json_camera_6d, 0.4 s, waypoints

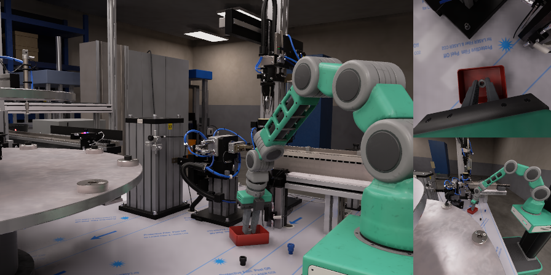R 149 322 1229, -10 95 31, 93 -2 36, 19. Camera 1169, 1 -100 -9
{"arm": {"position": [0.149, 0.322, 1.229], "rotation": [-0.342, -0.323, 0.883, 0.935, -0.019, 0.355], "gripper": 0.019}}

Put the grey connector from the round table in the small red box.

{"arm": {"position": [0.149, 0.327, 1.229], "rotation": [-0.342, -0.324, 0.882, 0.934, -0.019, 0.356], "gripper": 0.040}}
